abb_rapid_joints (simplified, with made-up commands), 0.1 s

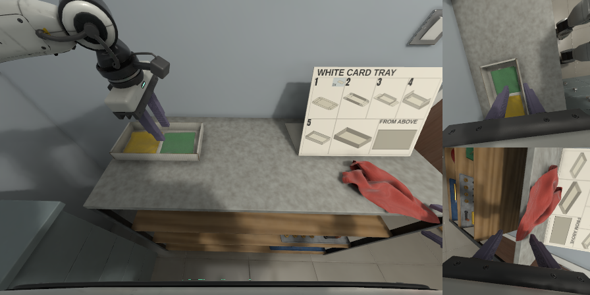R joints 108 143 -121 108 -73 33 -138, 275 -608 886, 78 -5 -62, 62 -5 79, 75. L joints 111 44 -97 107 -81 84 -33, 477 171 1054, 18 -7 -98, -98 8 -19, 40. Torso joints 384. Base. Head 0 49. Camera 148 0 1351, 66 0 -75, 0 -100 0
T_ROB_R: MoveAbsJ [108.3,143.3,-121.1,108.2,-73.1,33.2,-138.4], v10, fine, tool0;
T_ROB_R: g_MoveTo 74.6;
T_ROB_L: MoveAbsJ [110.5,44.4,-97.5,106.7,-81.4,84.0,-33.0], v10, fine, tool0;
T_ROB_L: g_MoveTo 40.1;
Set_torso [384.4];
Set_base [0.0,0.0,0.0];
Set_head [0.0,48.6];

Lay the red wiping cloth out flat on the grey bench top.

T_ROB_R: MoveAbsJ [109.7,144.1,-121.6,107.7,-72.2,33.6,-140.4], v60, fine, tool0;
T_ROB_R: g_MoveTo 71.6;
Set_base [-0.1,0.0,0.0];
